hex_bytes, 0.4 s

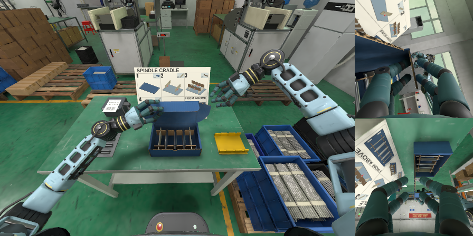R 168 325 412, -71 71 -1, 2 0 -100, 21, tips 19 -19 131, 19 19 131, -19 19 131, -19 -19 131. L -78 332 369, 87 -12 47, 0 -97 -24, 9, tips 19 14 131, 19 -12 131, -19 -13 131, -19 11 130. Base. Head 0 47. Camera 551, 0 73 68, 100 0 0

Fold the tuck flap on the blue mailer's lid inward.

800800800800800800D0580080080080080080080080080080080080081D86E7F99C08024C2F3D8008008008007EF80480080080080081C807800800800800800
